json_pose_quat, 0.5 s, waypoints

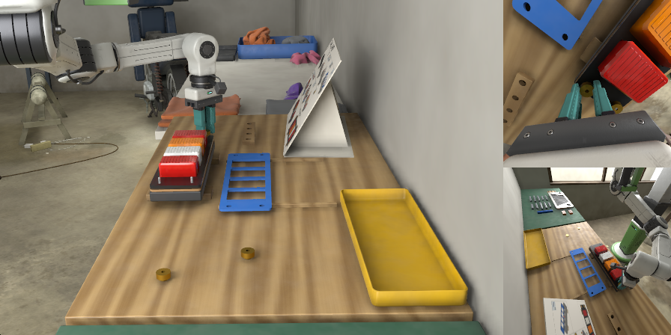R 490 552 75, 0 0 -100, -52 -85 0, 25. Base. Camera 937 -939 533, -20 92 -35, 98 20 -3
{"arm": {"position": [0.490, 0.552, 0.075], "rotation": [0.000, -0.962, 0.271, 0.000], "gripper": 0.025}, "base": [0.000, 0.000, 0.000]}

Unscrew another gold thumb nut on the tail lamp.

{"arm": {"rotation": [0.002, -0.999, -0.054, -0.004], "gripper": 0.040}}
